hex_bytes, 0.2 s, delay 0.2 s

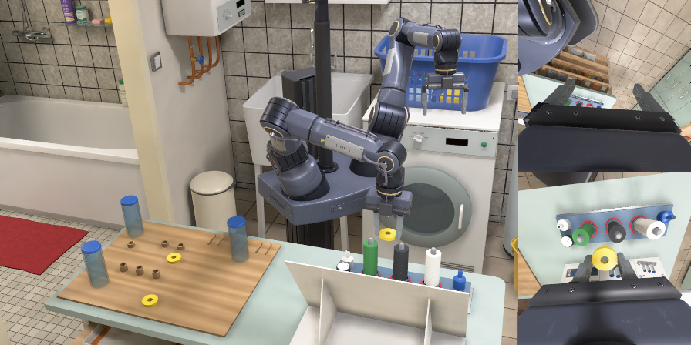R 276 915 1339, 0 100 0, 92 0 -38, 46. L 539 772 1796, -2 98 -20, 99 0 -12, 110. Base. Camera 1125, -4 47 88, 100 8 0

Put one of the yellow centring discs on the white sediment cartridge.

887A10830800800800A9F803805801800800800000800800800
